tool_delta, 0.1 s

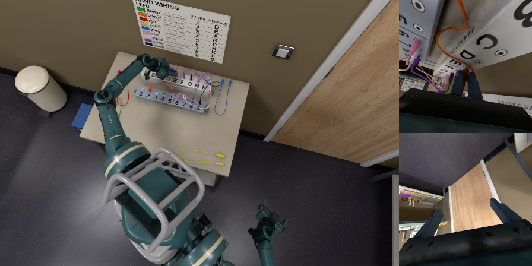R 387 1245 91, 52 71 48, -68 0 73, 110. L -99 1241 823, 70 71 13, -18 0 98, 12. Base. Camera 1344, 3 93 35, 100 -3 0

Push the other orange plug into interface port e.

R500500501500500500500 L502500504500500500488 B500500500
